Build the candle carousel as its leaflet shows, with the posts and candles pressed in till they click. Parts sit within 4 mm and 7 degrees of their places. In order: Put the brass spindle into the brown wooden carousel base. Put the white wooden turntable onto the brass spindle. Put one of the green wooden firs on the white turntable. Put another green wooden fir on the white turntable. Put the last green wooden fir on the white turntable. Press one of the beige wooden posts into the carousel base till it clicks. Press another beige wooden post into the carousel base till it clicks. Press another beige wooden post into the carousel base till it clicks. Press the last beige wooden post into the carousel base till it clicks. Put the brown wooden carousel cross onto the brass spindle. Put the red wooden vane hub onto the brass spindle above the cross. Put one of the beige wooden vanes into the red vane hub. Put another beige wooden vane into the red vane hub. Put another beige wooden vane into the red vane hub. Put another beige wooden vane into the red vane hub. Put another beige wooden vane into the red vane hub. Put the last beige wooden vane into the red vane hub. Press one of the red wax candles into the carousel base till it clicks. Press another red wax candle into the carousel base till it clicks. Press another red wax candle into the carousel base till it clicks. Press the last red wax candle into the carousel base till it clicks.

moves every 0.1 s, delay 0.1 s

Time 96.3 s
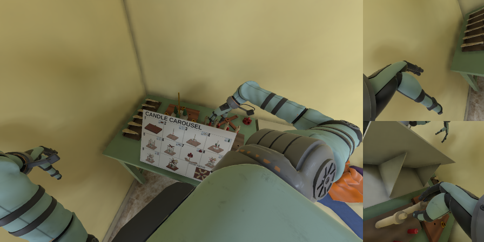C551 R552623348499600501401499488025t512520605i520557606m505559605e615571294 L404602283500600500566501424080t513510603i518411604m503410605e439615229 E459549

Rt500505500i500494500m500495500
Rt500505500i500494500m500495500
Rt500505500i500493500m500495500
Rt500505500i500493500m500495500
Rt500505500i500493499m500495500
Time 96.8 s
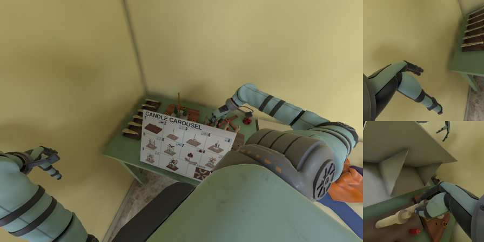C551 R551625348499600501401499488009t513528605i520548606m505551605e614573294 L404602283500600500566501424080t513510603i518411604m503410605e439615229 E459549

Rt500502499i499497498m500499499
Rt500504499i499498499
hold
hold
R500492498t501503499i500499500m500498500
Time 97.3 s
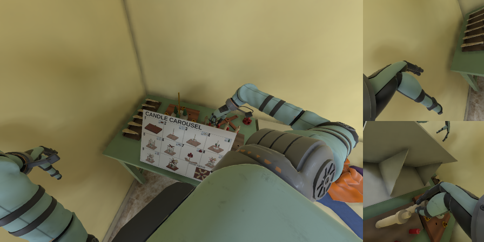C551 R551625348499600501401499488006t512529605i520545606m505550605e614573294 L404602283500600500566501424080t513510603i518411604m503410605e439615229 E459549

R501484498500501500500
R500477499500502500500
R499473502500503500500
R496470509500506500500
R493469517500509501500
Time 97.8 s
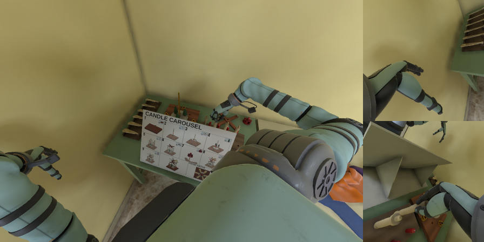C551 R551616348499600501400499491005t513530605i520545606m505550606e616567294 L404602283500600500566501424080t513510603i518411604m503410605e439615229 E459549

R488471528500512501500
R483475536500513501500
R478483540500514501500
R475491543501514501500
R472501543501513501500
